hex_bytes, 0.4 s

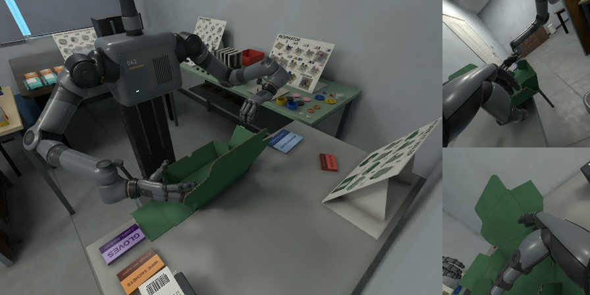R -153 538 538, 73 9 68, 68 -1 -73, 96, tips 26 -33 112, 31 120 116, 6 129 119, -20 125 114. L 95 521 843, -27 93 -26, 68 37 64, 43, tips 17 -17 123, 26 -76 125, 6 -77 125, -15 -77 121. Base. Camera 1458, -2 62 78, 100 4 0

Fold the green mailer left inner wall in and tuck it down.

8008008008008008000008008008007FF81B7F180080080080080080081B8C6A48B737F681C8D4800800800800800800800800800800800800800800800
